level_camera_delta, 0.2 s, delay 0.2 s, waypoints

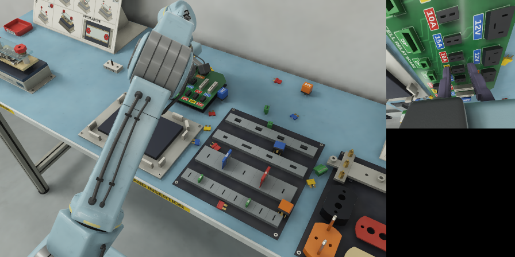R -59 666 800, 2 100 -1, 53 0 84, 30. Camera 703, -3 74 67, 100 5 0

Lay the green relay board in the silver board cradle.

R500500501500500500470
